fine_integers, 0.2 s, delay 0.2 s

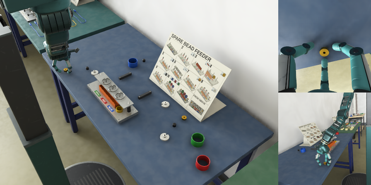R 213 497 17, 0 0 -100, -74 -67 0, 53, tips 0 -39 153, 28 16 152, -29 17 153. Base. Camera -162 -868 1078, 40 61 -69, 82 -57 -1
21329,49744,1702,-28704,12697,-11,5319,0,-3919,15260,2783,1607,15247,-2889,1668,15293,0,0,0

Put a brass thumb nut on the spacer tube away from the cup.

21333,49755,1718,-28701,12699,-11,3837,0,-3018,15256,2258,1335,15246,-2150,1230,15292,-1,0,-3
